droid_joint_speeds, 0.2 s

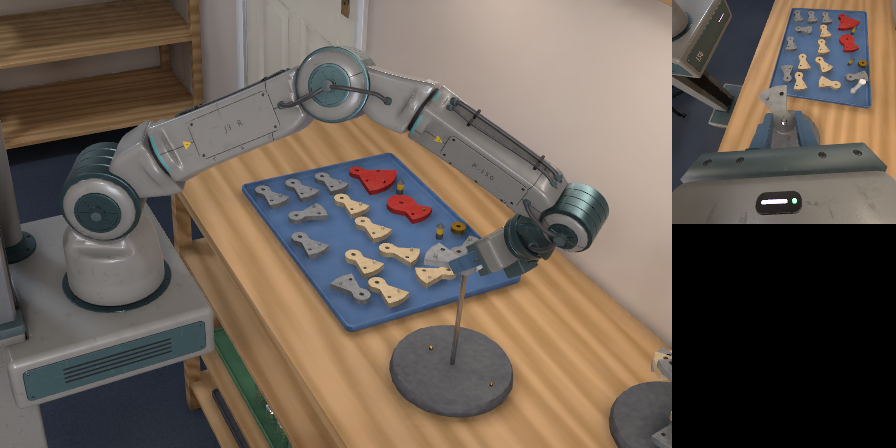R joints 28 55 -27 64 40 108 21, 513 -277 228, -18 69 -71, 97 25 0, 30. Torso joints 556. Base. Camera -186 -1152 1024, 40 73 -56, 89 -46 3

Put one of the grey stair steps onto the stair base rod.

[0.01, 0.11, 0.03, 0.07, 0.01, -0.16, -0.08, 0.81, 0.000, 0.000, 0.000, 0.00]
